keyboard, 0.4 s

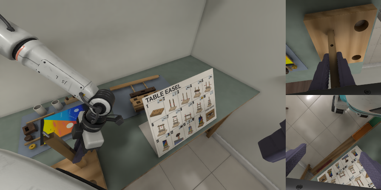R 223 148 31, 0 100 0, -94 0 34, 128. L -242 459 145, -50 82 -29, 51 0 -86, 17. Base. Head 20 45. Camera 1370, 0 71 71, 100 0 0

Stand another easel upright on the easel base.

L> f9 x17
